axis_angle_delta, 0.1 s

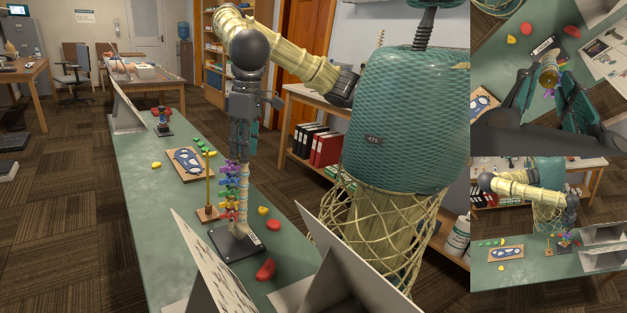R 701 -94 1041, 0 0 -100, 91 42 0, 34. Base. Camera 1103 365 1316, -57 -70 -44, -78 62 3

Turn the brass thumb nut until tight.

position: 0.0 0.0 -0.2; rotation: 0.00 0.00 1.00 18.5
base: 0.0 0.0 0.0
